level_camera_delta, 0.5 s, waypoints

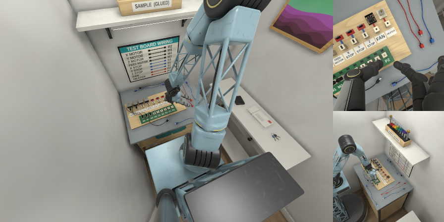R 62 752 574, 10 95 30, 99 -6 -14, 27, tips 0 -26 176, 30 125 157, 0 24 178, -30 125 157. Base. Camera 900, 0 84 54, 100 0 0

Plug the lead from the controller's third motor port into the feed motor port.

R475486468508572501500t500500500i500500500m500500500r500500500 B500500500
